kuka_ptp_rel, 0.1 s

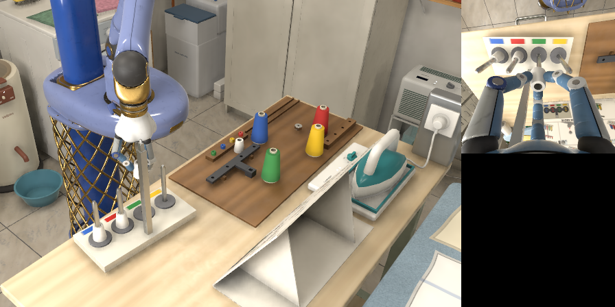R joints 15 27 -33 96 16 62 -105, 421 -300 185, 0 0 -100, 61 79 0, 22, tips 0 -19 146, 16 9 146, -16 9 146. Torso joints 593. Base. Camera 1142 -930 916, -47 65 -59, 79 61 4

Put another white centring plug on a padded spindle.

PTP_REL {A1 -0.37, A2 0.23, A3 -0.43, A4 0.26, A5 0.37, A6 -0.29, A7 -0.25}
GRIP(6.5)
SET_thumb({thumb_x 0.0, thumb_y -0.5, thumb_z 1.0})
